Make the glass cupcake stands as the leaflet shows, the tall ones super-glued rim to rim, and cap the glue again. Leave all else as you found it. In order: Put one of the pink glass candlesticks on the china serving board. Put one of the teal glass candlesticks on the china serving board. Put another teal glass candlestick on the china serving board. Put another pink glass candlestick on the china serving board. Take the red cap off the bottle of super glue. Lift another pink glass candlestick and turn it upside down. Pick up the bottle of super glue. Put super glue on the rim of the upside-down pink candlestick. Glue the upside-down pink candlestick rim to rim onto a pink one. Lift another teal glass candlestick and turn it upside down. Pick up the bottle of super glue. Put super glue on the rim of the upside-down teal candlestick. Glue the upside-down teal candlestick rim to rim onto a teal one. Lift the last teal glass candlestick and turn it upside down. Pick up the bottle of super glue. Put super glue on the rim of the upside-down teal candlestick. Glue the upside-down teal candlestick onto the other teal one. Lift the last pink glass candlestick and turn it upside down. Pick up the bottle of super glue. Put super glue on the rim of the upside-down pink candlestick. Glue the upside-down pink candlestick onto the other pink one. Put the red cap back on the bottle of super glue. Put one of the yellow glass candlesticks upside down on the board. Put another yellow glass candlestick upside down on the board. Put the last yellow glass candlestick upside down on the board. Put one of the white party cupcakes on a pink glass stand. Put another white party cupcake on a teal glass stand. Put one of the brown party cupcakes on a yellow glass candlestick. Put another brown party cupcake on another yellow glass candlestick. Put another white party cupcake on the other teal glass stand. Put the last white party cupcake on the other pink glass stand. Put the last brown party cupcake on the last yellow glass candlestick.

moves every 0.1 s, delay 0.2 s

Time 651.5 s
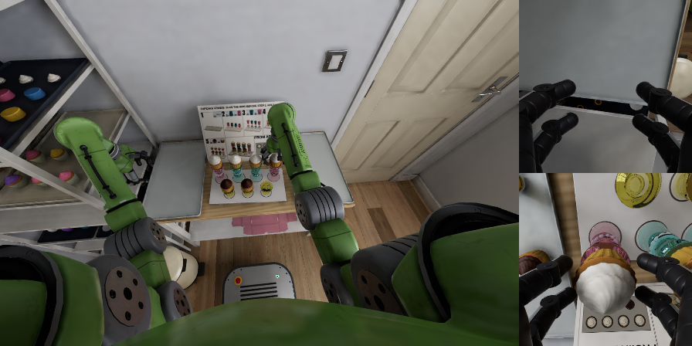C557 R519652373500600506400500494060t518462646i518538647m482538647r482462647e537601295 L388637347498598521508521402057t518536647i518464647m482464647r482536647e429606275

R501483500
R501480499
R501478499
R503477500
R508478502500499500500
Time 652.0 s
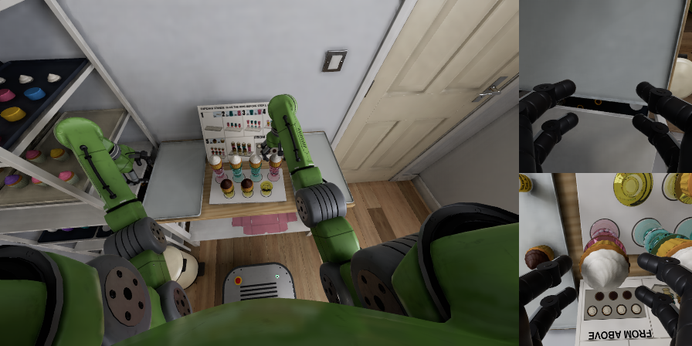C557 R519643373500600506400500494060t518462646i518538647m482538647r482462647e537596296 L388637347498598521508521402057t518536647i518464647m482464647r482536647e429606275

R517483505501499500500
R527491507501499500500
R537497511501499500500
R542502513502499500500
R542508514502499500500
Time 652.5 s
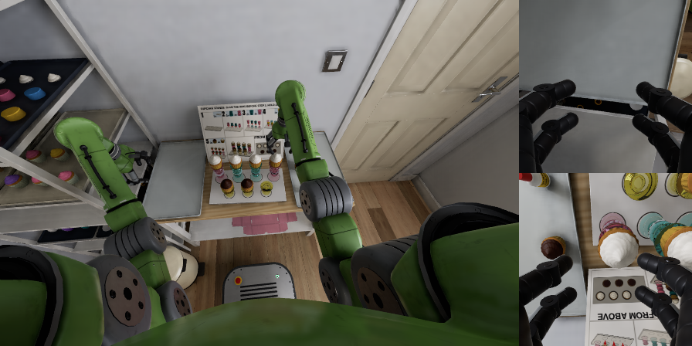C557 R528635376500600507400500493060t518462646i518538647m482538647r482462647e541593298 L388637347498598521508521402057t518536647i518464647m482464647r482536647e429606275

R539512513502499500500
R532518511501499500500
R525525509501499500500
R519532507
R514537505
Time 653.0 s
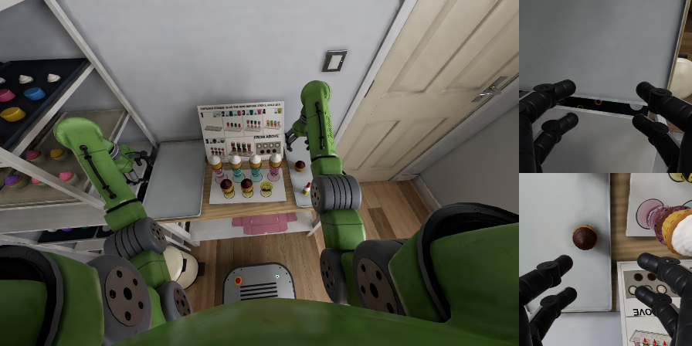C557 R547642383499600509400500491060t518462646i518538647m482538647r482462647e548597302 L388637347498598521508521402057t518536647i518464647m482464647r482536647e429606275

R511538504
R510537503
R509534502
R506531502
R503527502
